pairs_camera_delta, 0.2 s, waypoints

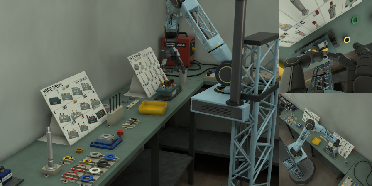R 210 -140 2831, 2 96 27, 82 -17 55, 10, tips 0 -19 157, 30 95 176, 0 14 159, -30 94 177. Base. Camera 809, -1 -96 -28

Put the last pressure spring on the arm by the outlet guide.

position x=-6 y=+8 z=+13 rotation rx=+0.7 ry=+2.0 rz=+1.3 grip=-10 thumb thumb_x=+0 thumb_y=+7 thumb_z=-3 index index_x=+0 index_y=+0 index_z=+0 middle middle_x=+0 middle_y=-12 middle_z=-7 | base forward=+0 left=+0 turn_left=+0.0
